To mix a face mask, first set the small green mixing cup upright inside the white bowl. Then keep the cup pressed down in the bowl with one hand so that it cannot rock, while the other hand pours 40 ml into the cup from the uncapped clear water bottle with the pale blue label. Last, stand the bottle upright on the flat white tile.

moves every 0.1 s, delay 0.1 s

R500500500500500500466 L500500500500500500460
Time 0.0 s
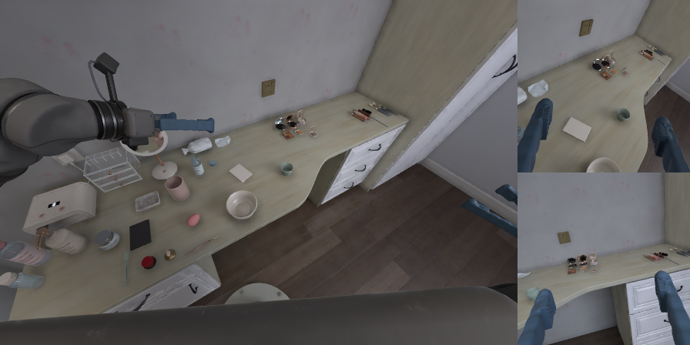C550 R655602313470507595595498530124e610616202 L456565349550550571586483452124e354566270

R495502503499500500500 L499504502502501498460
R488504507497500499500 L498509506505503496460
R476508513494500498500 L496518510508506493460
R464512520491500497500 L495524514512509490500
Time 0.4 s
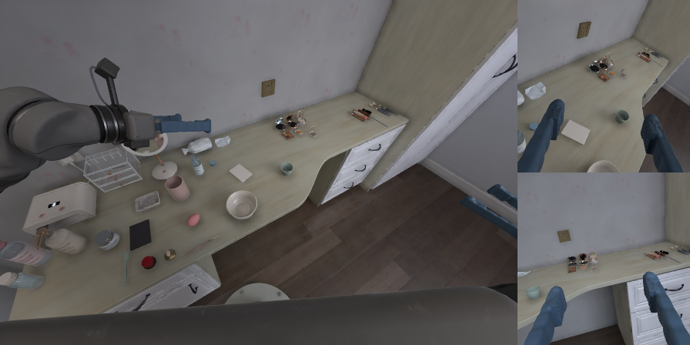C550 R653602314470509595595499530091e609616201 L455567350553546571584482449086e353568268

R454516526488500496500 L494529515514511488500
R447518529487500495500 L493530516516512487500
R452517526488500496500 L494527513514510488500
R463512520491500497500e502499501 L494521511511507490500
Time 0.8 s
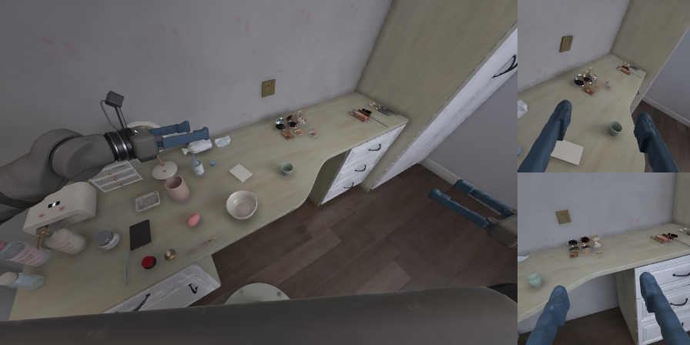C550 R637608324471524593595498530090e608616199 L454577355567527569574480436080e350573255

R473509515493499498500 L497515507509505493500
R478507512494499498500 L497513508507504494500e500499500
R478508512495499498500 L497512508506503495500e505519499
R476508513494500498500 L495516510507503494500e515548493
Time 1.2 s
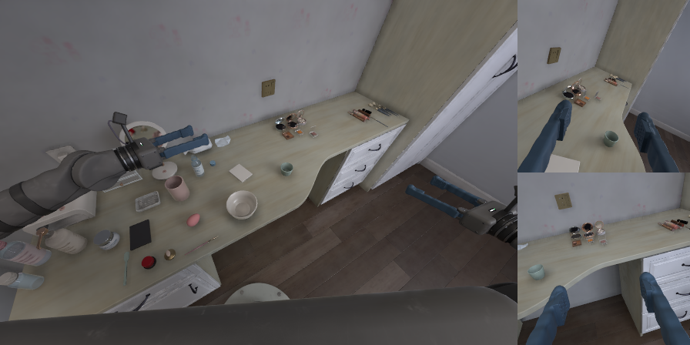C550 R627611329471533590595499531090e609616200 L453582358574513566567481429080e349574252

R469511517492500497500 L493524512509502493500e531580486
R462513521490500497500 L490532515511501491500e545594482
R455515525489500496500 L486539518510494492500e548585480
R450517527487500496500 L485544519507487494500e544565480
